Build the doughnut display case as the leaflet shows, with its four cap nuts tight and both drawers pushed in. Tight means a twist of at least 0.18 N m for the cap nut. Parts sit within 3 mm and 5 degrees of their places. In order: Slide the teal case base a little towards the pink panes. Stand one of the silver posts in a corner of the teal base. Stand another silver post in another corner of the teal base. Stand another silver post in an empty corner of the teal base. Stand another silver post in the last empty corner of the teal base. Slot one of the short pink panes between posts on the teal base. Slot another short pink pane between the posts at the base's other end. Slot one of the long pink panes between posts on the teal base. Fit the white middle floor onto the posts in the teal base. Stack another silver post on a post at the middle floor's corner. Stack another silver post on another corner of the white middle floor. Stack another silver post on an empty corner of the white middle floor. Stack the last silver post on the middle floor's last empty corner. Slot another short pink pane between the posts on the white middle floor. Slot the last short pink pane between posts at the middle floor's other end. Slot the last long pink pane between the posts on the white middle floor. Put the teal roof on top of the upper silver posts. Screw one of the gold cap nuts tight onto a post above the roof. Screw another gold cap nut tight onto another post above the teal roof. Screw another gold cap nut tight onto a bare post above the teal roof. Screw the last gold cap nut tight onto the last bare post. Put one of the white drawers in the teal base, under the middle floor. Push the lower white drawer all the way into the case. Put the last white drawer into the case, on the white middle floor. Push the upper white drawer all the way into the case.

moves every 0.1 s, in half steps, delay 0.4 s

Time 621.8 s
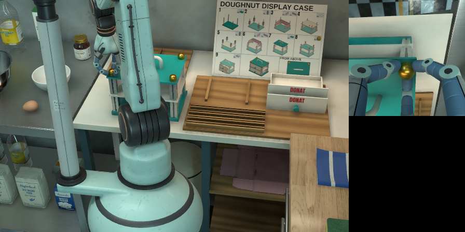C538 R436729608500600500439500579020t500481644i515509645m485509645e465620540

R504498500500590500500
R504498500500590500500
R502498498500590500500
R502498498500590500500
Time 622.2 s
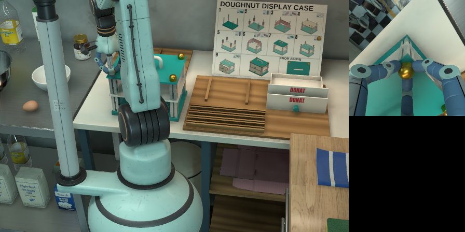C538 R436729608500600500502500600020t500481644i515509645m485509645e465620540

R502498498500590500500
R502498498500592500500
R502498496500592500500
R502498496500592500500
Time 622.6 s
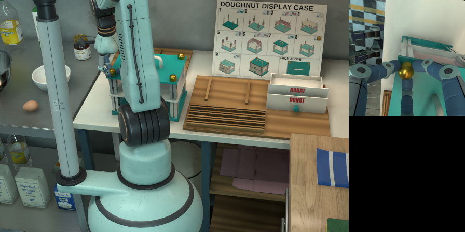C538 R436729608500600500564500577020t500481645i515509645m485509645e465620540

R500498496500590500500
R500498498500590500500
R500498498500592500500
R500498498500590500500
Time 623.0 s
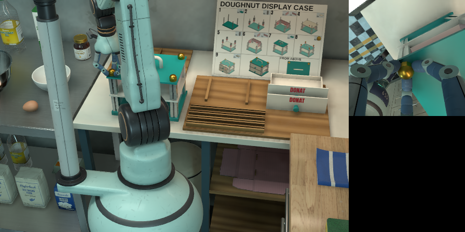C538 R437729608500600500598500519020t500480645i515509645m485509645e465620540

R500498498500586500500
R500498498500572500500
R498498498500552500500
R498498498500528500500
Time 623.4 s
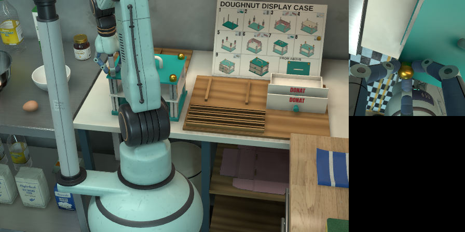C538 R437729607500600500588500453020t500480645i515509645m485509645e465620540

hold
R500498500500502500500
hold
hold
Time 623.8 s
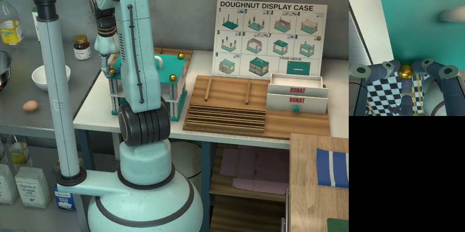C538 R437729607500600500563500422020t500480645i515509645m485508645e465620540

Rt500505498i491497495m508495495
Rt500502500i497499499m503498499
Rt500499500i501501500m499500500
R500496498t500497500i503502500m497501500
Rt500496500i503502500m497502500
hold
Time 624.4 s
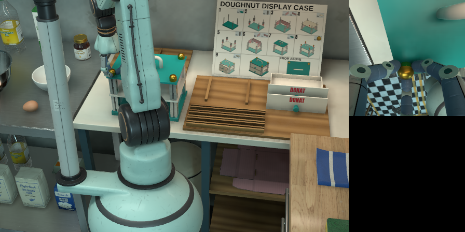C538 R437729607500600500562500422021t500480645i515509645m485509645e465620540

Ri503502500m497502500
Rt500498501i504502501m496502501
R500500500500496500500t500498501i504502501m496502501
R500500500500478500500t500498501m497502501
